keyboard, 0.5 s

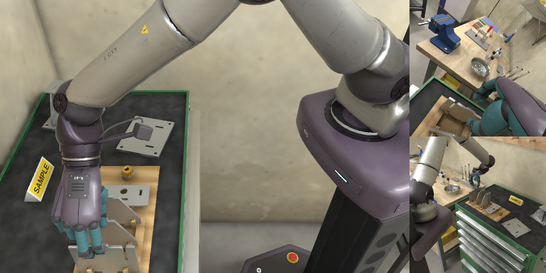R -183 581 358, 0 100 0, 1 0 -100, 37, tips 15 21 124, 23 73 125, 7 73 125, -10 40 66, -21 39 60. Base. Camera 720, 0 69 72, 100 0 0

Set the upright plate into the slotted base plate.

> a1 f32 s2
